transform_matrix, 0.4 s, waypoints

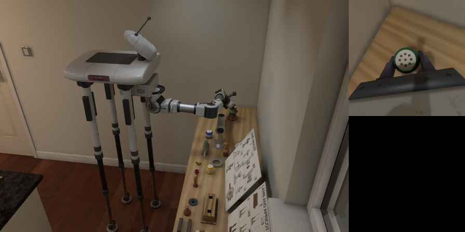R 740 439 77, 47 42 -78, 66 -75 -1, 57. Base. Camera 760 -1635 1235, -20 84 -51, 98 22 -3
matrix: 0.587 0.658 0.472 0.740 0.508 -0.753 0.418 0.439 0.630 -0.006 -0.776 0.077; gripper: 0.057
base: 0.000 0.000 0.000

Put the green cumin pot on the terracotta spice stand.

matrix: 0.584 0.662 0.469 0.739 0.508 -0.749 0.424 0.442 0.633 -0.009 -0.774 0.066; gripper: 0.047
